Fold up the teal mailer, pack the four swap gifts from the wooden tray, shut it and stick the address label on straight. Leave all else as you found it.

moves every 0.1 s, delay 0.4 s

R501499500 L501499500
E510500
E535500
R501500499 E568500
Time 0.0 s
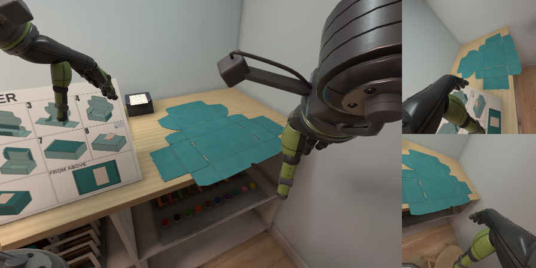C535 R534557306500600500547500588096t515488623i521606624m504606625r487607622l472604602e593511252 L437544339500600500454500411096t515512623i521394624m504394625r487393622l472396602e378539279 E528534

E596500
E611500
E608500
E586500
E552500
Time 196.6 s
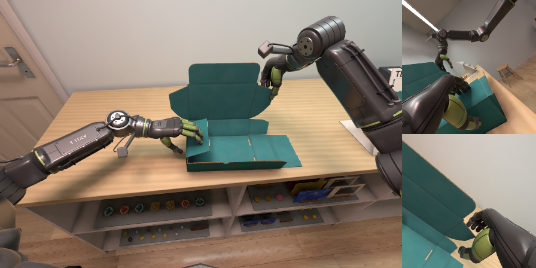C546 R552584376500600505492495600049t515515624i521579625m504580625r487580622l473582609e591570291 L488615345560580503420560496069t515495625i521412625m504411625r488411622l473410609e389589291 E512546

Lm500502500
hold
Lm500503500
R501498498
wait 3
R501499492
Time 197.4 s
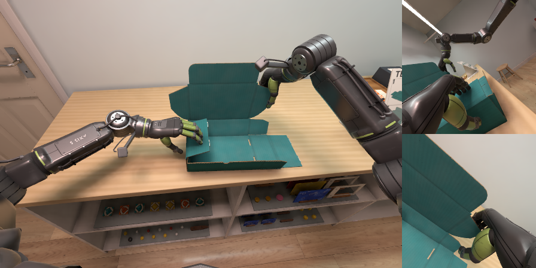C546 R552590376500600505492495600050t515515624i521579625m504580625r487580622l473582609e592573290 L488615345560580503420560497068t515495625i521412625m504411625r488411622l473410609e389589291 E512546

R502499486
R503499483500499500500 Lm500502501
R502499483
R502499484
R501499485 Lm500501500
R502499485
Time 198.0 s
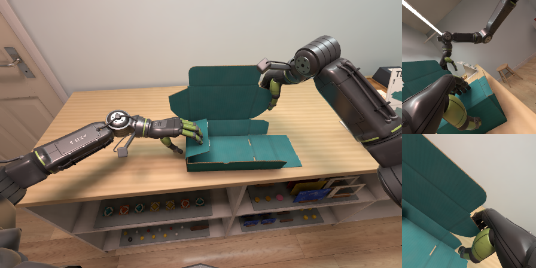C546 R553590373500600506492494600050t515515624i521579625m504580625r487580622l473582609e594574289 L488615345560580503420560497068t515495625i521412625m504412625r488411622l473410609e389589291 E512546

R502500486
R502501486
R501501486
R500502486 Lm500501499
R500503486 L501499499500500501500m500500499
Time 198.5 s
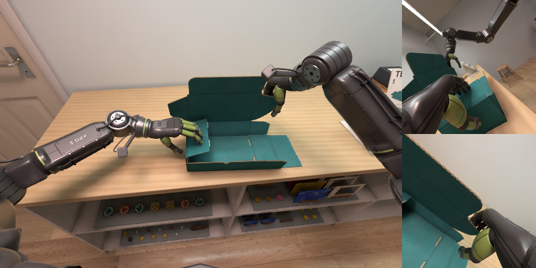C546 R553590364500600506492494599050t515515624i521579625m504580625r487580622l473582609e599577285 L488615345560580503420560496068t515495625i521412625m504412626r488411622l473410609e389589291 E512546

R501504486i501499500 L501500499500500503500
R501504487 L502500499499499505500
R501502492 L503500499499499507500
R500500497 L503501500500499507500
L504502500500499507500m500500501
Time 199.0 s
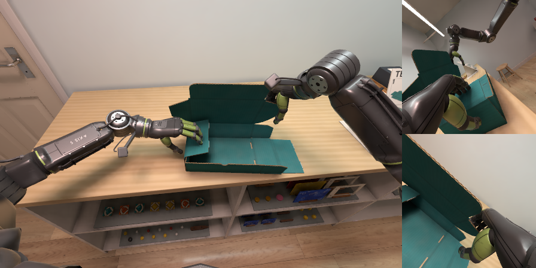C546 R554591357500600506492494599050t515515624i521580625m504580625r487580622l473582609e602579281 L488615345559581503419559496068t515495625i521412625m504412625r488411622l473410609e389589291 E512546

L504502499499499507500
L505502499499499507500
L506503499500499507500
hold
hold
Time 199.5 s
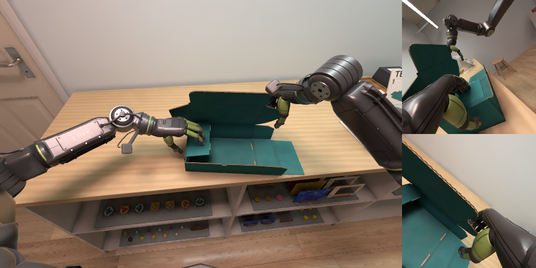C546 R554592355500600505492495600050t515514624i521580625m504580625r487580622l473582609e604580279 L489616345549587503413549494068t515495625i521412625m504412625r488411622l473410609e389585295 E512546

Ri499499500
hold
L501500499500500501500
L502502498500502502500
L503503498500503504500
L503503498499504505500m500500501
L503503498499504504500
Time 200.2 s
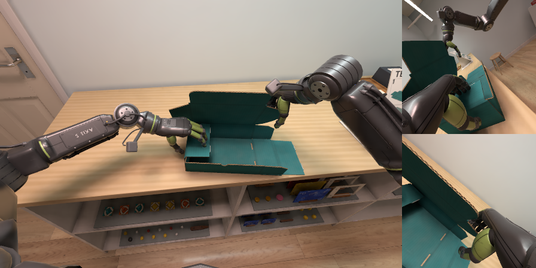C546 R554592355500600505492495600050t515514624i521579625m504580625r487580622l473582609e604580279 L490617345543590503410543493068t515495625i521412625m504411625r488411622l473410609e390583297 E512546

L503504497500504504500
L503503497500504505500
Ri501499500 L503503497500503506500m500502500
L504503497500501507500
L504503497499501508500
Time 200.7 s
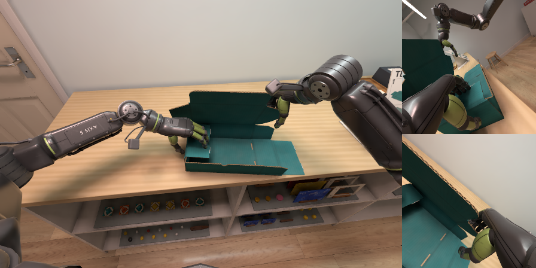C546 R554592355500600505492495600050t515514624i521579625m504580625r487580622l473582609e604580279 L491618345538592501408538497069t515495625i521412625m504410626r488411622l473410609e392583299 E512546

L503503497499501508500m501502500
L502504498500500507500
L502503498500500507500
Ri499499500
L501502498
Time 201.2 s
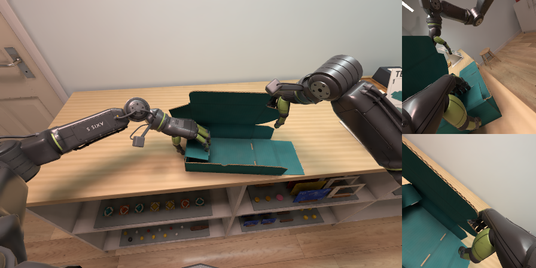C546 R554592355500600505492495600050t515514624i521579625m504580625r487580622l473582609e604580279 L492620345530596500404530501069t515495625i521412625m503411625r488411622l473410609e395581303 E512546

hold
hold
R501491503 L500503498500500504500r500504500l500502500
R502483506 L499504498500501508500t500494500i500503500m500502500r500506500l500505500
R503481506 L499504497500501509500t500492500i500504500l500504500
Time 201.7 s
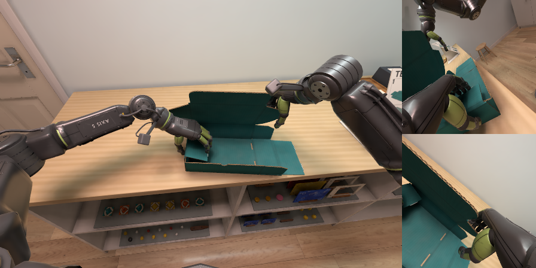C546 R554592355500600505492495600050t515514624i521579625m504580625r487580622l473582609e604580279 L492621344520598500402520501068t515495625i521412625m504412625r488411622l473410609e397579305 E512546

R503483504i500501500 L499505497499500508500l499500499
R503485502 L499506498499500507500l499498498
R503488500 L498507498499501507500
R505491494500501500500 L497508498499500506500
R507493488499503500500 L496509498499500506500t500498500
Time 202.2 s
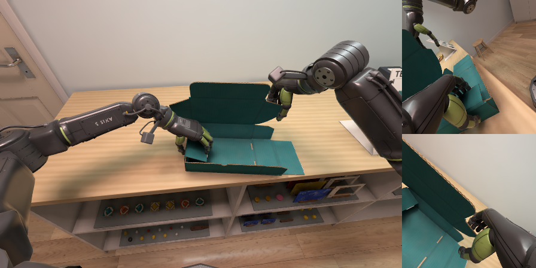C546 R554587357500600505492495600050t515514624i521578625m504580625r487580622l473582609e602577282 L492621344513599500401513501064t515491625i521413625m504411625r488416622l474417611e399578307 E512546

R508494481499504500500 L496509498
R508495477499504500500
R507496475499504500500
R505498476499504500500t500501500i500499500m500499500r500499500l500499500
R498502477498502500500e508500492
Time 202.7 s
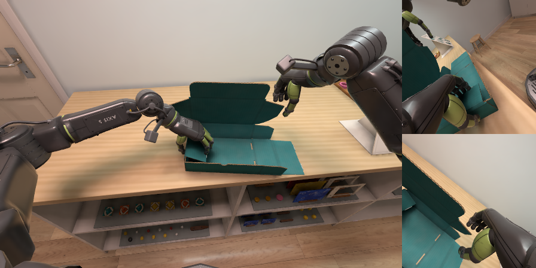C546 R557581355500600505494495600050t515514624i521579625m504580625r487580622l473582609e603574282 L492621345505600501400505501062t515489625i521413625m504411624r488416622l473415609e400576309 E512546

R488507477497501500500r500498500l500498500
R478513477497501500500t500506500i500497500m500498500r500499500
R470518478496501500500t500501500i501500500m501500500r500498500l500498500e494505504
R468521482496500500500t500506500i500496500m500498500e493501507
R469521486497500500500t500499500i500499500e493498509
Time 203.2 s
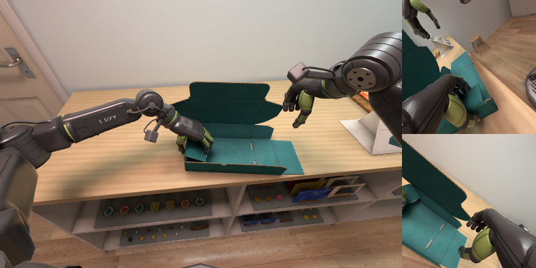C546 R559581342500600503500497600049t515515624i521579625m504579625r488579622l473581609e609574277 L491621345505600501400505501062t515489625i521413625m504411624r488416622l473415609e400576309 E512546

R469521491
R470519496498500500500
R469520498498500500500
R469521499
R471521499499500500500e481509510
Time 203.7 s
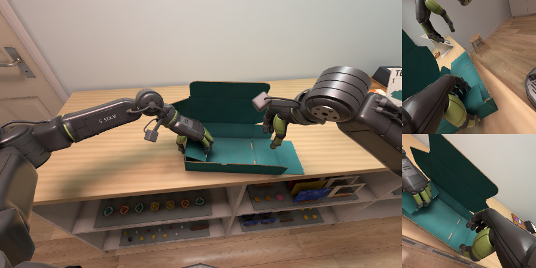C546 R543591332500600497502503600042t515519624i521576626m504577625r488577622l473579609e606575279 L492621345505600501400505501062t515489625i521413625m504411624r488416622l473415609e401576309 E512546

R474521499
R480521499499500500500
R487520499
R493518500
R496518499
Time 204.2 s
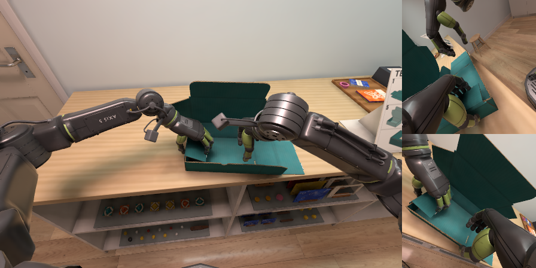C546 R528602331500600494502506600044t515517624i521576626m504577625r488577622l473579609e595581286 L492621345505600501400505501062t515489625i521413625m504411624r488416622l473415609e401576309 E512546

R497517499500500501500
R498516499
R499515500
R500514500
R500508500
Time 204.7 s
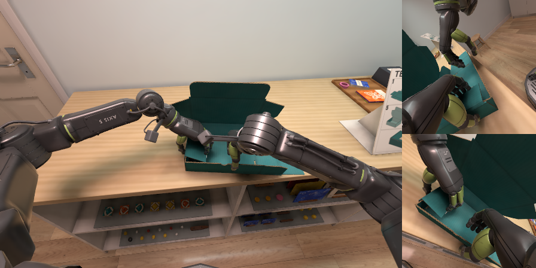C546 R522614331500600493502507600044t515517624i521576626m504577625r488577622l473579609e591587286 L492621345505600501400505501062t515488625i521413625m504411624r488416622l473415609e401576309 E512546

hold
hold
hold
hold
hold
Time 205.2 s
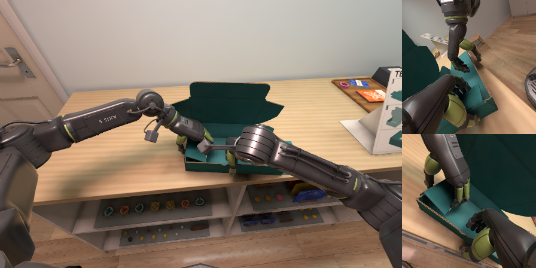C546 R521621331500600493502507600044t515517624i521576626m504577625r488577622l473579609e591591284 L492621345505600501400505501062t515488625i521413625m504411624r488416622l473415609e401576309 E512546

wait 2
R500501499499498500500 L498505498499500501500l500499500
R500502498498496500500 L500502498499500499500t500502500i500501500r500499500l500497500
R500502498498495500500 L501499497498500497500t500504500m500502501r500497500l500498501
R500502497498495500500 L502497497499500496500t500505500i501500500m500501501r500496500l500497500
Li500499500l500498500
hold
R500499498500500500500 L501499498
Rt500505500i500495500m500495500r500495500l500495500
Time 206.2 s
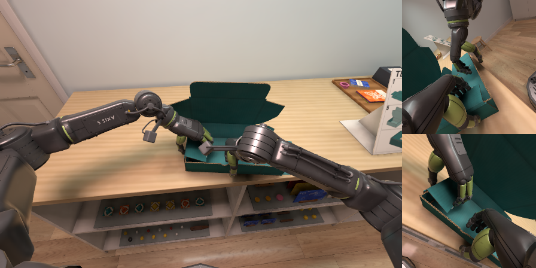C546 R521622330500600491497509600044t515517624i521576626m504577625r488577622l473579609e592591283 L492621344509600500400509501063t515491625i521413625m504412625r488415622l472412609e400577308 E512546

hold
Ri500495500m500495500r500495500l500495500
Rt500504500i500494500m500495500r500495500l500495500
Rt500504500i500494500m500495500r500495500l500495500 Lm501500501
Rt500504500i500494500m500495500r500495500l500495500 Li500501500
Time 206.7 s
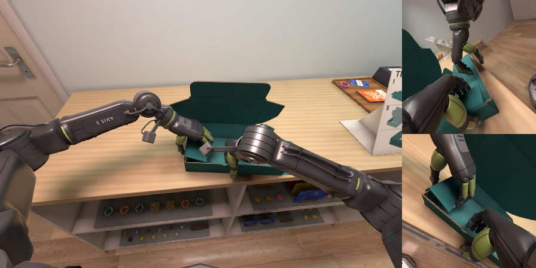C546 R521623330501599490495510599042t515518624i521575626m504576625r488576622l473578609e592591283 L492621344511599500401511501066t515494625i521412625m504413625r488412622l472410609e400577308 E512546

Rt500504500i500494500m500495500r500495500l500495500
Rt500504500i500494500m500495500r500495500l500495500
Rt500504500i500494500m500495500r500495500l500495500
Rt500505500i500494500m500494500r500495500l500495500 Lm500499500
Rt500505500i500494500m500494500r500495500l500495500
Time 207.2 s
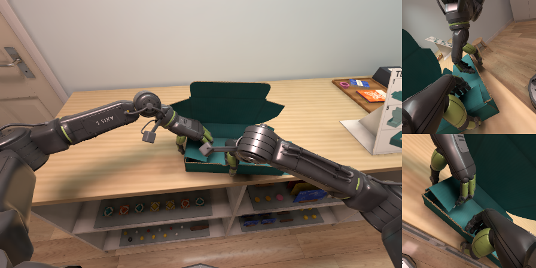C546 R521623330501599490495510599026t515525624i521566626m504567625r488567622l473569609e592591283 L492621344511599500401511501066t515494625i521412625m504413626r488412622l472410609e400577308 E512546

Rt499505500i500494500m500494500r500495500l500495500
Rt499505500i500498500m500494500r500495500l500495500 Lm500499500
Rt500505500i500499499m500494500r500495500l500495500
Rt500505500i500500499r500495500l500495500
Rt500505500m500499499 Lm500499500
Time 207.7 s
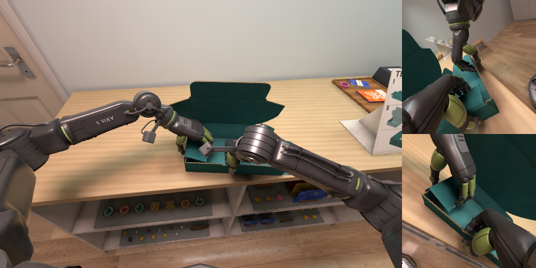C546 R521623330501599490495510599010t516532624i521557626m504558626r488559622l472561609e592591283 L492621344511599500401511501066t515494625i521413625m504413626r488412622l472410609e400577308 E512546

Rt500505498i500496499m501497498r500494500l500494500
R500502499t502517493i499490496m501493496
R501503500499500500500t503527487i499484493m501490495
R501502500496500500500t504531485i499484493m501490495r501495498
R501502501494500500500t504530485r501495497 Lm500501500
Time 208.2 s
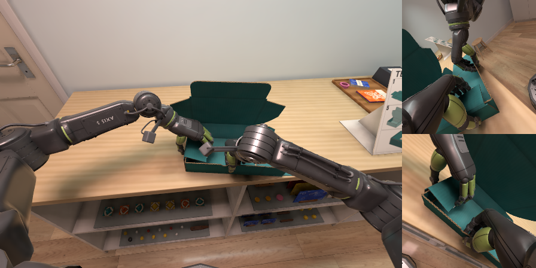C546 R521623330501599490495510599002t515537625i521556626m503553626r488552622l472554609e592591283 L492621344511599500401511501066t515494625i521413625m504412625r488412622l472410609e400577308 E512546

R500502502493500500500
R500503502493500499500
R500503502493500499500r501496498 Lt500499500
R500503503492500500500
R500503504492500500500
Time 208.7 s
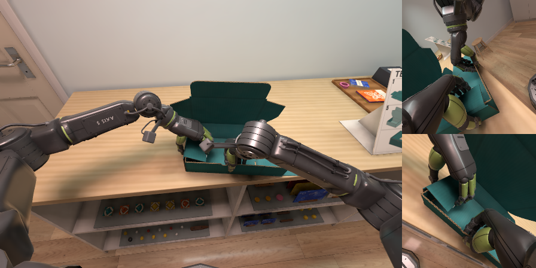C546 R521623330501599486494514599000t516539624i523553625m505551625r487548622l472549609e591591284 L492621344511599500401511501067t515494625i521413625m504412625r488412622l472410609e400577308 E512546

R500503503494500500500e495495505 Lm499501500
hold
Lt500498500
hold
Lm500501500
